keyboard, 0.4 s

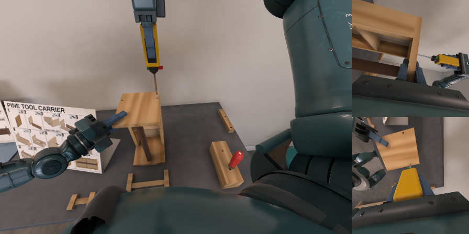R -71 119 398, 0 100 0, -10 0 99, 42. L -178 299 301, 64 0 77, 0 -100 0, 15. Base. Head -26 45. Camera 591, 0 70 71, 100 0 0

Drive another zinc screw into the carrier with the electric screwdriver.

R> f3 x10 L> x15
